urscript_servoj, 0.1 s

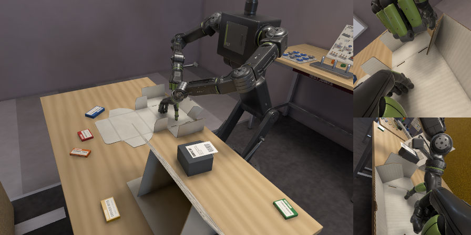R joints 35 53 -65 121 47 -37 8, 386 -80 80, 14 20 -97, 53 82 24, 6, tips 16 16 107, 20 31 83, 6 43 74, -10 40 66, -22 39 59. L joints 70 22 -101 78 97 -34 -35, 475 -12 16, 1 -1 -100, -16 99 -1, 80, tips 15 3 124, 22 -93 126, 4 -91 124, -12 -95 122, -28 -95 107. Torso joints 470. Base. Camera 1045 998 729, -44 -72 -53, -87 50 3
servoj([0.6165, 0.9247, -1.1277, 2.1198, 0.8182, -0.6524, 0.1356]) # right
rq_move(239) # right
set_thumb([0.016, 0.016, 0.107]) # right
set_index([0.020, 0.031, 0.083]) # right
set_middle([0.006, 0.043, 0.074]) # right
set_ring([-0.010, 0.040, 0.066]) # right
set_little([-0.022, 0.039, 0.059]) # right
servoj([1.2243, 0.3888, -1.7681, 1.3570, 1.6968, -0.5975, -0.6139]) # left
rq_move(42) # left
set_thumb([0.015, 0.003, 0.124]) # left
set_index([0.022, -0.093, 0.126]) # left
set_middle([0.004, -0.091, 0.124]) # left
set_ring([-0.012, -0.095, 0.122]) # left
set_little([-0.028, -0.095, 0.107]) # left
set_torso([0.470])
set_base([0.000, 0.000, 0.0000])

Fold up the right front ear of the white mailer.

servoj([0.8032, 0.9901, -1.1704, 2.1028, 1.1772, -0.6979, -0.1174]) # right
set_thumb([0.016, 0.016, 0.106]) # right
set_little([-0.021, 0.039, 0.059]) # right
servoj([1.1902, 0.3840, -1.7713, 1.3282, 1.7039, -0.5877, -0.6490]) # left
rq_move(46) # left
set_thumb([0.015, 0.000, 0.124]) # left
set_index([0.021, -0.094, 0.126]) # left
set_middle([0.004, -0.093, 0.126]) # left
set_little([-0.027, -0.096, 0.106]) # left
set_base([0.000, 0.000, -0.0001])
